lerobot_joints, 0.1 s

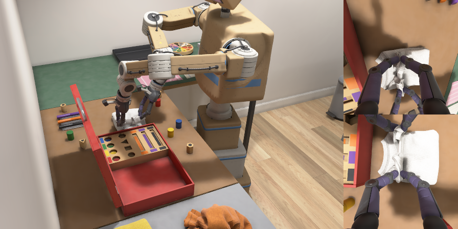R joints 92 -13 -114 94 -67 -30 -88, 387 22 48, 47 13 -87, 27 -96 0, 2, tips 0 -13 145, 0 5 147. L joints 95 7 -117 74 -46 5 -93, 491 55 53, 20 -28 -94, 23 -92 32, 0, tips 0 6 146, 0 -10 146. Torso joints 502. Base. Camera 443 1320 905, -13 -83 -55, -99 15 1
{"right_j1.pos": 92.2, "right_j2.pos": -13.3, "right_j3.pos": -114.2, "right_j4.pos": 94.5, "right_j5.pos": -66.6, "right_j6.pos": -30.1, "right_j7.pos": -87.7, "right_grip.pos": 1, "right_thumb_x.pos": 0.0, "right_thumb_y.pos": -12.8, "right_thumb_z.pos": 145.3, "right_index_x.pos": 0.0, "right_index_y.pos": 5.3, "right_index_z.pos": 147.0, "left_j1.pos": 94.5, "left_j2.pos": 6.8, "left_j3.pos": -117.1, "left_j4.pos": 74.5, "left_j5.pos": -45.6, "left_j6.pos": 4.5, "left_j7.pos": -93.1, "left_grip.pos": 0, "left_thumb_x.pos": 0.0, "left_thumb_y.pos": 6.5, "left_thumb_z.pos": 146.2, "left_index_x.pos": 0.0, "left_index_y.pos": -10.2, "left_index_z.pos": 145.6, "t1.pos": 501.9, "forward.pos": 0.0, "left.pos": 0.0, "turn_left.pos": 0.0}

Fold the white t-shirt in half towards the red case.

{"right_j1.pos": 92.2, "right_j2.pos": -13.3, "right_j3.pos": -114.2, "right_j4.pos": 94.5, "right_j5.pos": -66.6, "right_j6.pos": -30.1, "right_j7.pos": -87.7, "right_grip.pos": 0, "right_thumb_x.pos": 0.0, "right_thumb_y.pos": -4.3, "right_thumb_z.pos": 140.8, "right_index_x.pos": 0.0, "right_index_y.pos": -8.7, "right_index_z.pos": 137.5, "left_j1.pos": 94.5, "left_j2.pos": 6.8, "left_j3.pos": -117.1, "left_j4.pos": 74.4, "left_j5.pos": -45.6, "left_j6.pos": 4.5, "left_j7.pos": -93.1, "left_grip.pos": 0, "left_thumb_x.pos": 0.0, "left_thumb_y.pos": -2.0, "left_thumb_z.pos": 140.7, "left_index_x.pos": 0.0, "left_index_y.pos": 3.8, "left_index_z.pos": 138.6, "t1.pos": 501.9, "forward.pos": 0.0, "left.pos": 0.1, "turn_left.pos": 0.0}
